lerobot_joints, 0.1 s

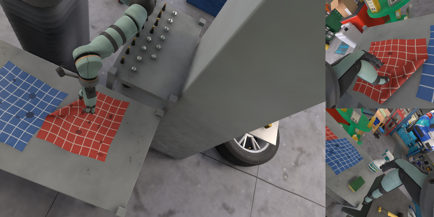R joints 141 45 -91 110 -110 93 -114, 404 23 1200, 0 0 -100, 100 0 0, 81, tips 13 -10 103, 18 89 104, 3 90 105. L joints 40 87 -35 96 92 -81 101, 506 481 954, 0 -28 -96, -63 -74 22, 34, tips 13 -16 105, 17 -62 105, 4 -63 105. Torso joints 250. Camera 775 655 1765, -43 11 -90, -33 90 27
{"right_j1.pos": 141.4, "right_j2.pos": 44.6, "right_j3.pos": -90.9, "right_j4.pos": 109.8, "right_j5.pos": -110.1, "right_j6.pos": 93.1, "right_j7.pos": -113.6, "right_grip.pos": 100, "right_thumb_x.pos": 12.6, "right_thumb_y.pos": -10.3, "right_thumb_z.pos": 103.3, "right_index_x.pos": 17.8, "right_index_y.pos": 89.0, "right_index_z.pos": 104.3, "right_middle_x.pos": 3.4, "right_middle_y.pos": 89.6, "right_middle_z.pos": 105.3, "left_j1.pos": 39.5, "left_j2.pos": 87.4, "left_j3.pos": -35.4, "left_j4.pos": 95.8, "left_j5.pos": 92.0, "left_j6.pos": -81.1, "left_j7.pos": 100.6, "left_grip.pos": 42, "left_thumb_x.pos": 12.6, "left_thumb_y.pos": -16.3, "left_thumb_z.pos": 104.7, "left_index_x.pos": 17.3, "left_index_y.pos": -62.2, "left_index_z.pos": 105.4, "left_middle_x.pos": 3.6, "left_middle_y.pos": -62.7, "left_middle_z.pos": 105.1, "t1.pos": 250.3}

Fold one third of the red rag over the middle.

{"right_j1.pos": 141.4, "right_j2.pos": 44.6, "right_j3.pos": -90.9, "right_j4.pos": 109.7, "right_j5.pos": -110.1, "right_j6.pos": 93.1, "right_j7.pos": -113.6, "right_grip.pos": 100, "right_thumb_x.pos": 12.6, "right_thumb_y.pos": -10.3, "right_thumb_z.pos": 103.3, "right_index_x.pos": 17.8, "right_index_y.pos": 89.0, "right_index_z.pos": 104.3, "right_middle_x.pos": 3.4, "right_middle_y.pos": 89.6, "right_middle_z.pos": 105.3, "left_j1.pos": 41.3, "left_j2.pos": 84.7, "left_j3.pos": -35.8, "left_j4.pos": 95.5, "left_j5.pos": 87.7, "left_j6.pos": -81.0, "left_j7.pos": 93.8, "left_grip.pos": 42, "left_thumb_x.pos": 12.8, "left_thumb_y.pos": -16.1, "left_thumb_z.pos": 104.3, "left_index_x.pos": 17.3, "left_index_y.pos": -62.1, "left_index_z.pos": 105.5, "left_middle_x.pos": 3.6, "left_middle_y.pos": -62.5, "left_middle_z.pos": 105.0, "t1.pos": 250.3}
